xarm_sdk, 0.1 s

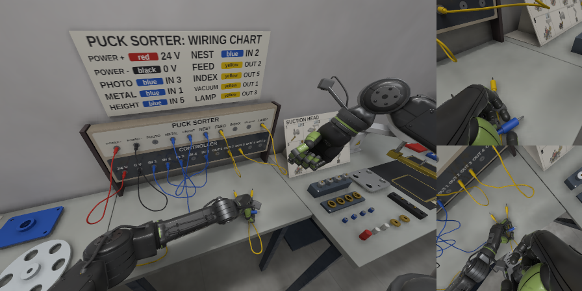R 348 -300 331, -4 87 -48, 37 -44 -82, 13, tips 17 27 107, 17 67 108, 7 44 74, -10 40 66, -21 39 60. L 401 -274 -3, -24 -47 -85, -89 45 0, 8, tips 18 -30 107, 18 -62 108, 7 -44 74, -10 -40 66, -21 -39 59. Base. Head -17 36. Camera 106 -29 609, 77 -24 -59, -29 -96 0
right.set_servo_cartesian([347.8, -300.2, 330.5, -120.5, -17.8, 12.6])
right.set_gripper_position(118)
right.move_thumb(16.8, 26.9, 106.8)
right.move_index(17.3, 66.6, 107.8)
right.move_middle(6.5, 43.7, 73.8)
right.move_ring(-9.7, 40.0, 66.1)
right.move_little(-21.4, 39.2, 59.7)
left.set_servo_cartesian([401.3, -274.3, -3.0, 179.9, -32.0, -116.9])
left.set_gripper_position(70)
left.move_thumb(18.1, -29.7, 106.8)
left.move_index(18.1, -61.7, 107.9)
left.move_middle(6.6, -43.6, 73.7)
left.move_ring(-9.6, -40.2, 65.9)
left.move_little(-21.1, -39.2, 59.3)
base.move(0.0, 0.0, 0.0)
head.move(-17.0, 35.9)

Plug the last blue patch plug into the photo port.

right.set_servo_cartesian([348.0, -300.3, 330.4, -120.5, -17.7, 12.6])
right.set_gripper_position(122)
right.move_thumb(16.8, 26.8, 106.8)
right.move_index(17.1, 67.2, 107.8)
right.move_middle(6.5, 43.8, 73.9)
right.move_ring(-9.8, 39.9, 66.3)
right.move_little(-21.3, 39.5, 59.2)
left.set_servo_cartesian([401.4, -275.0, -3.3, 179.9, -32.0, -116.9])
left.set_gripper_position(29)
left.move_thumb(17.1, -32.7, 106.7)
left.move_index(18.1, -56.7, 107.9)
left.move_middle(6.6, -43.6, 73.8)
left.move_ring(-9.7, -40.3, 65.3)
left.move_little(-20.8, -39.0, 58.9)
base.move(0.1, 0.0, 0.0)
